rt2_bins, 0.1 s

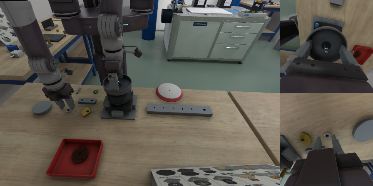R 371 -267 38, 0 1 -100, -35 -94 -1, 37. L 411 -27 154, 0 0 -100, 94 -35 0, 92. Base. Camera 851 -71 499, -69 23 -68, 30 95 2

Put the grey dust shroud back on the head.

0 128 128 128 128 128 128 155 128 128 128 128 128 128 32 128 128 128
